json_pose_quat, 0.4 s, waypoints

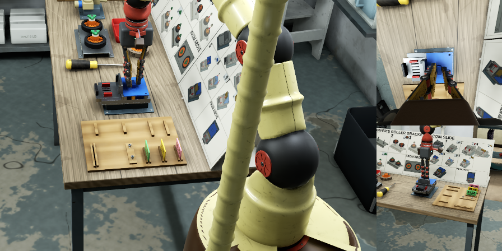R 728 -61 89, 0 0 -100, -33 -94 0, 17. Base. Camera -655 734 1113, 65 -48 -60, -53 -84 10
{"arm": {"position": [0.728, -0.061, 0.089], "rotation": [0.000, -0.986, 0.169, -0.002], "gripper": 0.017}, "base": [0.000, 0.000, 0.000]}

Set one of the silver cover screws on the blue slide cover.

{"arm": {"position": [0.721, -0.061, 0.122], "rotation": [0.001, -0.990, 0.143, 0.000]}}
